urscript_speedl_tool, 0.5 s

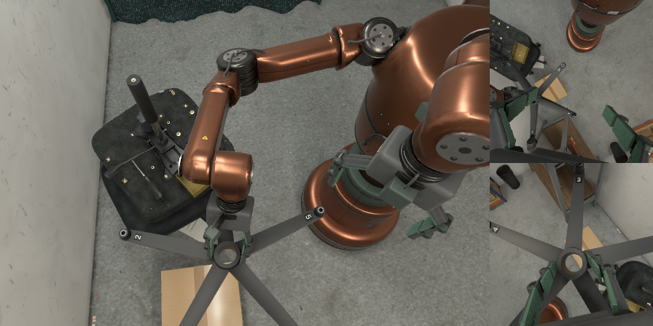R -43 807 141, -8 91 -42, -98 -1 18, 71. L 216 522 169, 0 100 0, 79 0 -61, 138. Camera 1817, 0 90 43, 100 0 0

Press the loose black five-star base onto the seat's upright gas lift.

speedl(in_tool([0.004, 0.000, -0.008, 0.01, -0.01, 0.00]), a=5) # right
rq_move(142) # right
speedl(in_tool([-0.002, 0.001, -0.010, 0.00, 0.00, 0.00]), a=5) # left
rq_move(0) # left
